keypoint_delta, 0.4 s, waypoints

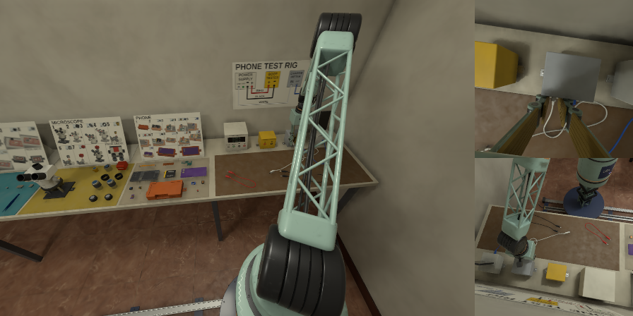R 403 769 964, 0 100 -1, 99 0 11, 24. Base. Camera 830, 0 69 72, 100 0 0

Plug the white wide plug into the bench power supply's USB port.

R500493493496499501504499502 B500500500
